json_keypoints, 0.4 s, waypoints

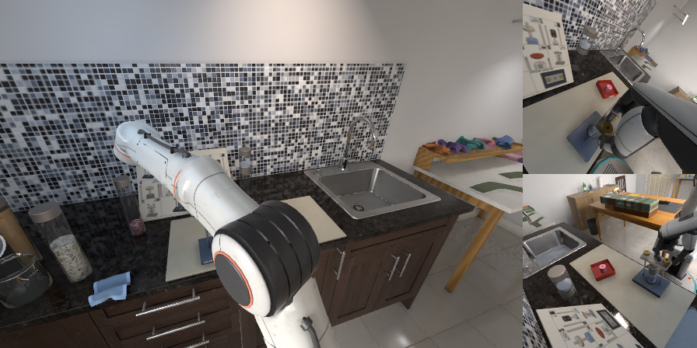R 632 191 196, 1 0 -100, 40 -92 1, 21, tips 22 37 177, 22 97 178, 9 62 96, -14 59 85, -31 57 77. Camera 31 137 618, 86 -20 -46, -23 -97 0
{"arm": {"points": [630.6, 191.5, 315.7, 623.8, 210.0, 195.5, 640.1, 172.4, 195.8], "thumb": [21.6, 37.1, 176.5], "index": [21.5, 96.7, 178.5], "middle": [9.0, 62.1, 96.5], "ring": [-14.3, 59.0, 84.6], "little": [-30.8, 57.0, 77.4]}}

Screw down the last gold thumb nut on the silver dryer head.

{"arm": {"points": [631.5, 190.9, 314.8, 620.8, 207.9, 194.8, 642.0, 173.3, 194.8], "thumb": [21.7, 36.7, 176.5], "index": [21.4, 96.4, 178.4], "middle": [9.0, 60.1, 102.5], "ring": [-14.3, 57.4, 93.3], "little": [-30.5, 56.1, 83.6]}}
